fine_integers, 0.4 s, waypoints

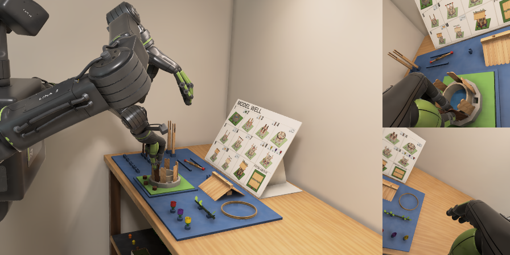R 426 9 392, 0 0 -100, 100 0 0, 96, tips 15 -12 123, 21 106 124, 4 106 125, -13 107 122, -28 104 102. L 433 311 97, 3 3 -100, -62 -79 -5, 0, tips 15 -39 125, 17 -52 126, 6 -44 66, -10 -42 59, -22 -40 53. Base. Camera 330 -1023 601, 16 95 -26, 99 -15 4
42637,872,39249,22213,22212,-37,9600,1499,-1195,12310,2110,10564,12424,397,10618,12530,-1253,10668,12163,-2814,10436,10223,43331,31051,9742,-29317,10107,-333,0,1511,-3875,12460,1657,-5161,12553,646,-4378,6600,-965,-4166,5911,-2155,-4050,5337,0,0,0

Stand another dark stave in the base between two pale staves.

42659,872,39226,22212,22212,-14,9600,1493,-1193,12310,2113,10562,12425,394,10616,12531,-1256,10666,12164,-2816,10434,10224,43339,31142,8849,-29321,10104,-328,0,1598,-4519,12272,1748,-4437,12289,641,-4378,6676,-977,-4097,5900,-2134,-4050,5327,-8,-36,-4
